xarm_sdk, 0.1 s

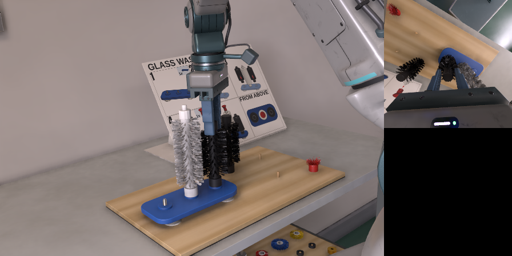R 538 34 170, 0 0 -100, -71 71 0, 33. Camera -234 418 434, 88 -38 -29, -42 -91 -7
arm.set_servo_cartesian([538.5, 33.6, 169.8, -179.8, -0.1, -135.0])
arm.set_gripper_position(255)

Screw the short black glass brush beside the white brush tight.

arm.set_servo_cartesian([538.9, 37.2, 170.7, -179.8, -0.1, -122.5])
